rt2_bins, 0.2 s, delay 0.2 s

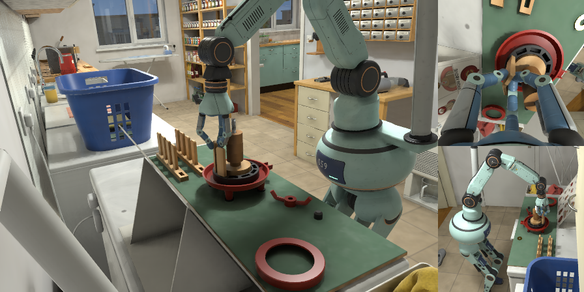R 499 49 153, 5 -1 -100, -97 22 -5, 4, tips 0 -14 146, 6 7 143, -4 6 143. Base. Camera 808 881 473, -33 -88 -34, -93 37 -6

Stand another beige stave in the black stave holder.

0 128 128 126 128 128 128 230 128 128 128 128 128 128 128 128 128 128 128 128
